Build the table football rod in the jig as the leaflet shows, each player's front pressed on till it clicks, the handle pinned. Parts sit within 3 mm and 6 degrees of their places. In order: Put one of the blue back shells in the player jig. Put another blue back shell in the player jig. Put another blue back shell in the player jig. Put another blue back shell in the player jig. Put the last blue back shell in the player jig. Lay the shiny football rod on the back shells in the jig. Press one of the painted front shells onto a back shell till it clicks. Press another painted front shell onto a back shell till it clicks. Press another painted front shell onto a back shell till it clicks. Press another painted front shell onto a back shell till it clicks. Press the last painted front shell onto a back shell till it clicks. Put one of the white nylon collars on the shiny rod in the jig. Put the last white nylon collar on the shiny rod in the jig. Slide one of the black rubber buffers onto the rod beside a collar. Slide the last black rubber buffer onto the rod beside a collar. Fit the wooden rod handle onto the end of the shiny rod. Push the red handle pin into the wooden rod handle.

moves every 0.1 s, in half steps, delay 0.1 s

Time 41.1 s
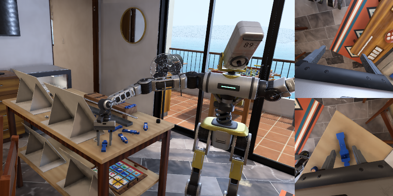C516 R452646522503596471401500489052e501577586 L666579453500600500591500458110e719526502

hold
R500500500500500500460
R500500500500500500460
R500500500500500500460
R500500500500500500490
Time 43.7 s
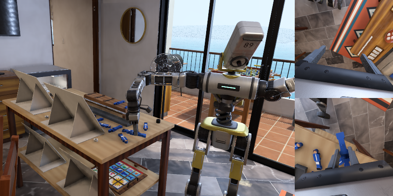C516 R495632535513599503503503400027e500569604 L666579453500600500591500458110e719526502

R573484520507430486500
R573484520505430484500
R569486522503432484500
R557488517503446486500
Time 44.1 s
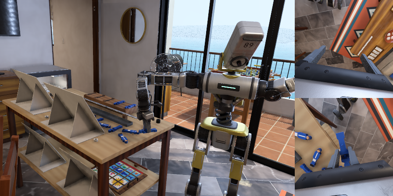C516 R511629539517597515553504415027e500569603 L666579453500600500591500458110e719526502

R541492512503462488500
R522496507502480492500
hold
hold
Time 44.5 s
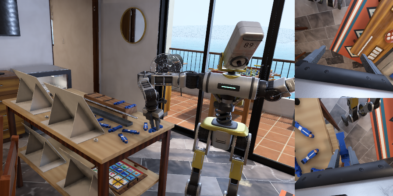C516 R520627542519595523576500435027e500569601 L666579453500600500591500458110e719526502

R500500500500500500500
hold
B498500504
B494500511
B489500520
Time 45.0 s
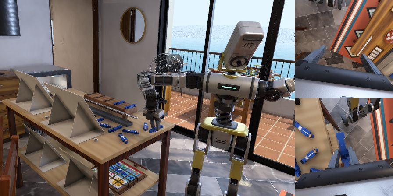C516 R521627542520595523577500436027e500569601 L667579454500600500591500459110e719526503

R500498500 B484500528
L502500502 B480499536
R500500498 B476499543
L502500502 B473499550
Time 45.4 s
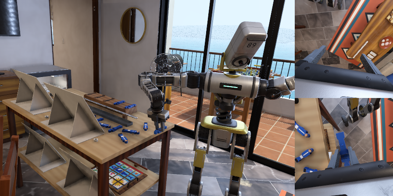C516 R528627539517595525583500444027e502569596 L682579464500600500595500467110e728526516

R502500500 B469498556
B466498562
L500498502 B463498567
B461497572
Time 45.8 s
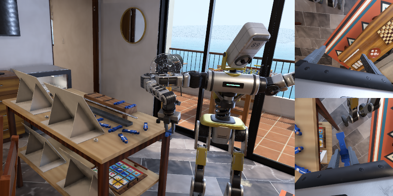C516 R542627534513595527591500459027e505569587 L706579488500600500599500484110e742526545

L502500500 B459497576
R500500500 B457497579
B456497582
B455496583
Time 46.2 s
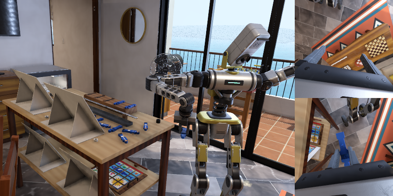C516 R564627532505595530599500484027e516569573 L735579531500600500599500511110e755526600

B455496584
B454496583
B455497583
B456497581
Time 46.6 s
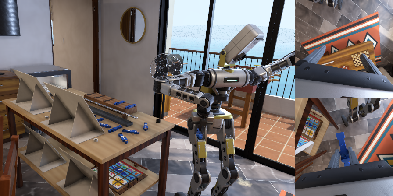C516 R581627536499595530600500506027e525569565 L749579571500600500595500532110e754527637

B458497578
B459497575
B461498571
B464498566
